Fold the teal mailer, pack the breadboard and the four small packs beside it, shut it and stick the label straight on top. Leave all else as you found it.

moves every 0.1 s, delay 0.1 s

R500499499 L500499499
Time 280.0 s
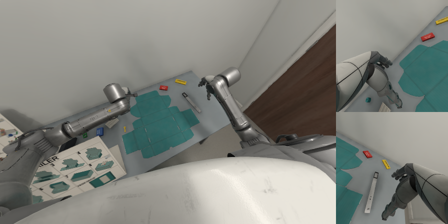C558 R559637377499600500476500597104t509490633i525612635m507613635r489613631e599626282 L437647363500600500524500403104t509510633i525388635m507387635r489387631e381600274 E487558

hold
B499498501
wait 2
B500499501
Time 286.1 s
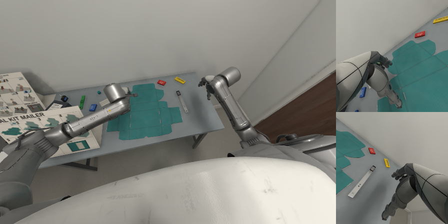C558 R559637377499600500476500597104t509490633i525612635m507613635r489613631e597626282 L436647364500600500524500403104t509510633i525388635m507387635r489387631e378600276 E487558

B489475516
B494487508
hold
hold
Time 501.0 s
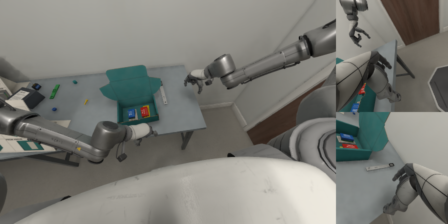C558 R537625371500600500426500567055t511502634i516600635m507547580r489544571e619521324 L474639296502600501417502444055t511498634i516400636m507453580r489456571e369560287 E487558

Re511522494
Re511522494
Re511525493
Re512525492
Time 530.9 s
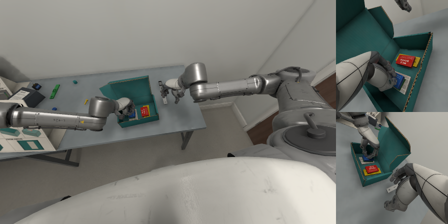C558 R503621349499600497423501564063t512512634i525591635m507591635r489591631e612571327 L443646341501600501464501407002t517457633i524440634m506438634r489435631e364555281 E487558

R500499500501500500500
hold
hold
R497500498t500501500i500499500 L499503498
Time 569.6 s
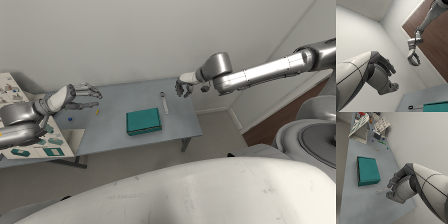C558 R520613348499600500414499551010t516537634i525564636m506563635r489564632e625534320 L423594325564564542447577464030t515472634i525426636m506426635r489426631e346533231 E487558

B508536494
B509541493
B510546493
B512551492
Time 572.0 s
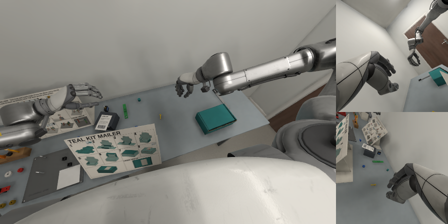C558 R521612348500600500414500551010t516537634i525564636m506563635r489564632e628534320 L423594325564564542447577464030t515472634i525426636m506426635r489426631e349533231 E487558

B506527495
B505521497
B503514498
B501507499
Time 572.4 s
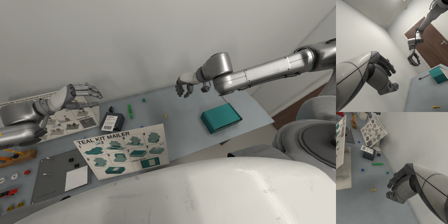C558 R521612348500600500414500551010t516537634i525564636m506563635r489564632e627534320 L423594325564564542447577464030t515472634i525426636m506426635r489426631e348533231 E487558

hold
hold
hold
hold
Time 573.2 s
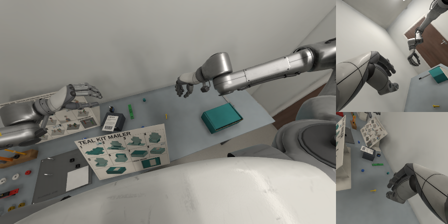C558 R521612348500600500414500551010t516537634i525564636m506563635r489564632e626534320 L423594325564564542447577464030t515472634i525426636m506426635r489426631e347533231 E487558

hold
E507499
E529495
E561490
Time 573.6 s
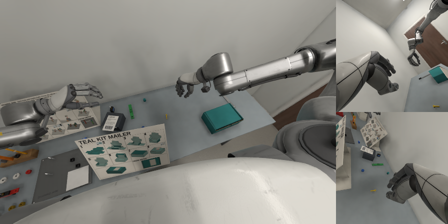C558 R522612348500600500415500552010t516537634i525564636m506563635r489564632e626534318 L424594326565564541446577465030t515472634i525426636m506426635r489426631e346533233 E487558

E595485
E622481
E637478
E638478
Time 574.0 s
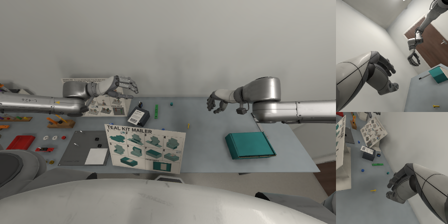C554 R565614329500600500442500581010t516537634i525564636m506563635r489564632e650536262 L467595347576564513437577488030t515472634i525426636m506426635r489426631e359535292 E510554

E624480
E597485
E560490
hold
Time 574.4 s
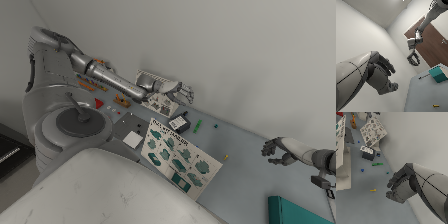C550 R606615284500600500489500599010t516537634i525564636m506563635r489564632e647537184 L528597348572564474439577520030t515472634i525426636m506426635r489426631e407536351 E539549

hold
hold
hold
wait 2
L484509512500494500500
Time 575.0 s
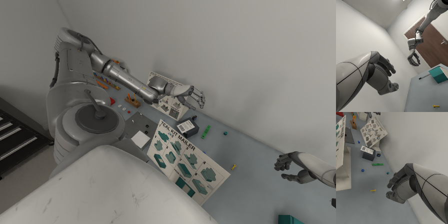C549 R609616277500600500495500600010t516537634i525564636m506563635r489564632e644537174 L536597345571564470441577524030t515472634i525426636m506426635r489426631e415537357 E543549

L468520525500489499500
L459525530500487499500
L460526529500487499500
L464529527501488499500
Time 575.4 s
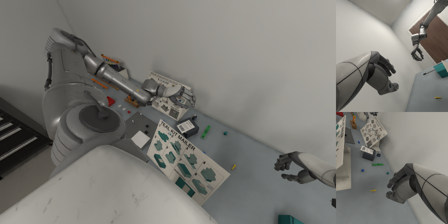C549 R609616277500600500495500600010t516537634i525564636m506563635r489564632e644537174 L525604354574563479439577516030t515472634i525426636m506426635r489426631e409536353 E543549

L470533523501490500500
L477538517500492500500e503514504
L483543511500494500500
L489549505501496500500
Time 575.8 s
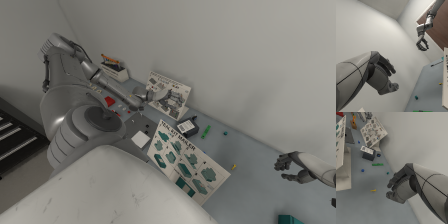C549 R609616277500600500495500600010t516537634i525564636m506563635r489564632e644538174 L512618365577563490438578507030t515472634i525426636m506426635r489426631e407540352 E543549

L493554501
L497556498
L499556497e520544507
L500556497e522545505
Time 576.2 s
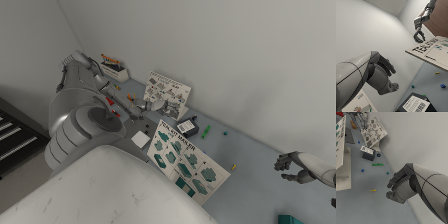C549 R609616277500600500495500600010t516537634i525564636m506563635r489564632e644538174 L509641367578562493438578505030t515472634i525426636m506426635r489426631e412556356 E543549

L500557498e523546502
L499556498e523548498
L498552497500499501500e520545494
L499531498
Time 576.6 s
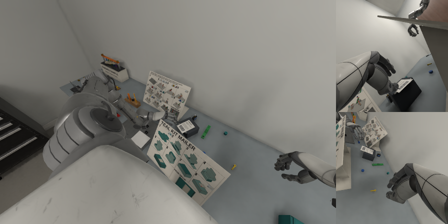C549 R609615277500600500495500600010t516537634i525564636m506563635r489564632e644537174 L508665366578562493438578506030t515472634i525426636m506426635r489426631e422576356 E543549

L500510498
hold
hold
hold
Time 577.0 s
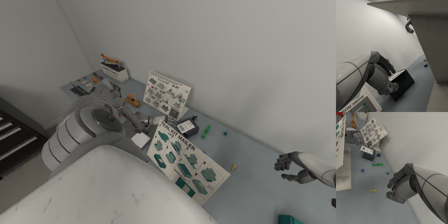C549 R609616277500600500495500600010t516537634i525564636m506563635r489564632e644537174 L508674366578562493438578505030t515472634i525426636m506426635r489426631e425583355 E543549

L500499500
L508500500
L522502498
L530502497
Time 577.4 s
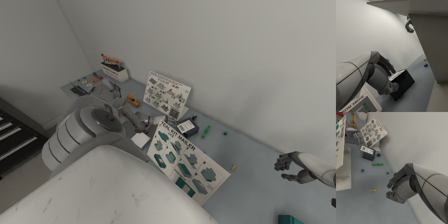C549 R609616277500600500495500600010t516537634i525564636m506563635r489564632e644537174 L509674366578563493437578505030t515472634i525426636m506426635r489426631e425583355 E543549

L529501497
L520500497
L509499498
hold
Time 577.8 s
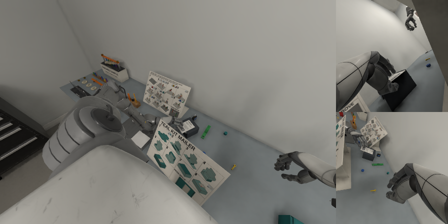C549 R609616277500600500495500600010t516537634i525564636m506563635r489564632e644537174 L520675365578563493437578505030t515472634i525426636m506426635r489426631e430586356 E543549

hold
Lt501495500i500504500m500504500r500504500
Lt501494500i500506500m500505500r500505500
Lt501494500i500506500m500505500r500505500
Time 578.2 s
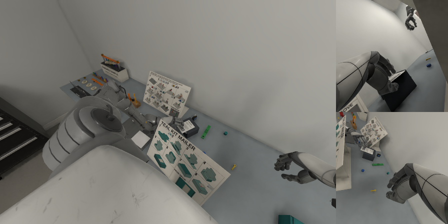C549 R609616277500600500495500600010t516537634i525564636m506563635r489564632e644537174 L521675365578563493437578505028t515471634i525427636m506427635r489427631e430586356 E543549

Lt501495500i500506500m500505500r500505500
Lt501496500i500506500m500505500r500505500
Lt501496500i500506500m500505500r500505500
Lt501496500i500506500m500505500r500505500
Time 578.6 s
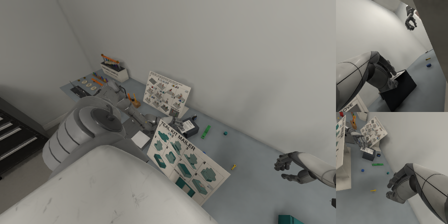C549 R609616277500600500495500600010t516537634i525564636m506563635r489564632e644537174 L521675365578563493437578505013t516464634i525436636m506434635r489434631e430586356 E543549

Lt501496500i500507500m500505500r500505500
Lt501496500m500505500r500505500
Lt500501500i500501499m500505500r500506500
Lt501496499i499505498m500501499r500507500
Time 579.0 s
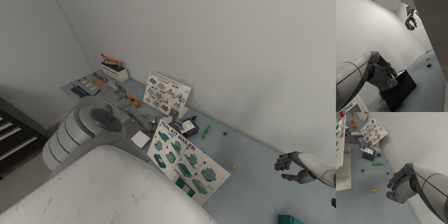C549 R609616277500600500495500600010t516537634i525564636m506563635r489564632e644537174 L521675365578563493437578505005t516462635i525441637m506440636r489440632e430586356 E543549

Lt501491497i499507497m500501498r500507500
Li499506499r500504500
Lt501492498r500503499
Lt501493498i499506498m500501500
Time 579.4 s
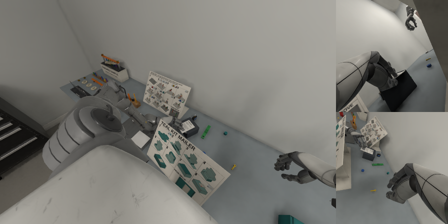C549 R609616277500600500495500600010t516537634i525564636m506563635r489564632e644537174 L521674366578562494438578505003t517461634i525442636m506441635r489445633e430586356 E543549

hold
hold
hold
hold
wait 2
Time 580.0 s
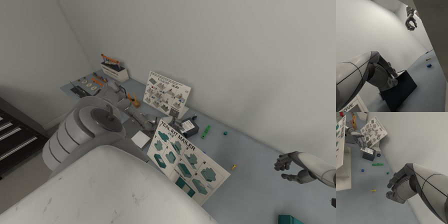C549 R609616277500600500495500600010t516537634i525564636m506563635r489564632e644537174 L521674366578562493438578505003t517461635i526442636m506441635r489446633e430586356 E543549

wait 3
L496495499
L491489499
L485482499e490482504
L484476500t500498500i499503499r500502499
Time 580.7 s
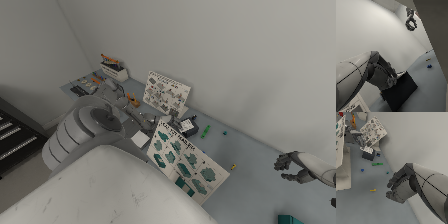C549 R609616277500600500495500600010t516537634i525564636m506563635r489564632e643537174 L518672365578563494437578505000t517458634i525445635m506442635r489448632e428584356 E543549

L486469501
L490463501i500501500m500501500
L492455502t500497499m501500500
L494454501t500497499i500502499e484463501
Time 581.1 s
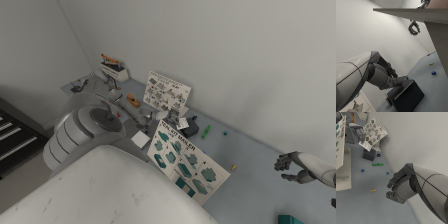C549 R609616277500600500495500600010t516537634i525564636m506563635r489564632e644538174 L514658366577563494437578505000t517458634i525445636m506442635r489449631e421572357 E543549

L496469499t499498499e492476501
L499488499t499497499i499502499m499502499
Lt499498499i499502500
Lt499498500
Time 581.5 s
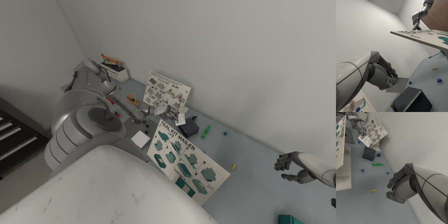C549 R609616277500600500495500600010t516537634i525564636m506563635r489564632e644538174 L512648367577563494437578505000t517457634i525445635m506442635r489449631e416561357 E543549

Lt499498499m500501500
Lt499497499
Lt499497499
L500500499t499497499
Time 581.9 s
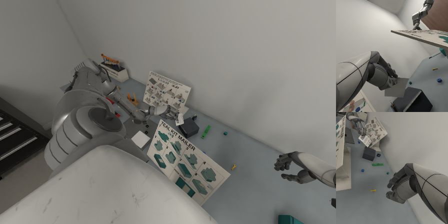C549 R609616277500600500495500600010t516537634i525564636m506563635r489564632e644538174 L512648367578563493437578505000t517458634i525446636m506443635r489449631e417562357 E543549

Lt499497499
Lt499497499
Lt499497499
Lt498497499
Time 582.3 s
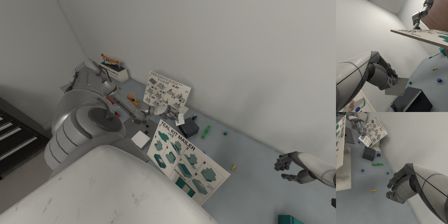C549 R609616277500600500495500600010t516537634i525564636m506563635r489564632e644538174 L512648367578563493437578505000t517458634i525446636m506443635r489449631e417562357 E543549

L499488499t498497499
L499468499t498497499
L500453499t498497499
L500449498t498497499
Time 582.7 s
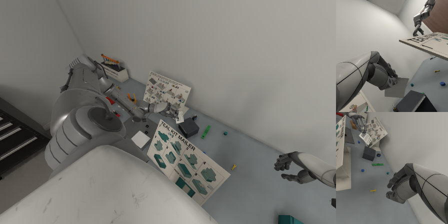C549 R609616277500600500495500600010t516537634i525564636m506563635r489564632e644538174 L512640367577563494437578505000t517458634i525446636m506443635r489449631e414557356 E543549

L500449498t498497499
L500450498t498497499
L500449499t498497499
L499449499t498497499
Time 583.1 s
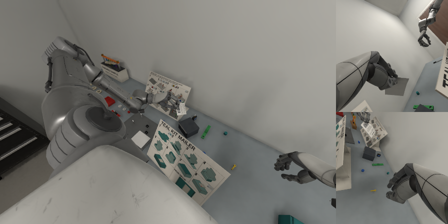C549 R609616277500600500495500600010t516537634i525564636m506563635r489564632e644538174 L512618367577563494437578505000t517458634i525446636m506443635r489449631e407542352 E543549

L500449499t498497499
L500450499t498497499
L500460499t498497499
L500480498t498497499
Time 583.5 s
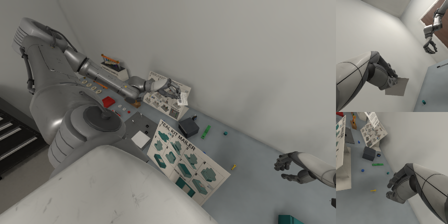C549 R609616277500600500495500600010t516537634i525564636m506563635r489564632e644538174 L512598367577563494437577505000t517458634i525446636m506443635r489449631e401529345 E543549

Lt498497499
Lt498497499
Lt498497499
Lt498497499
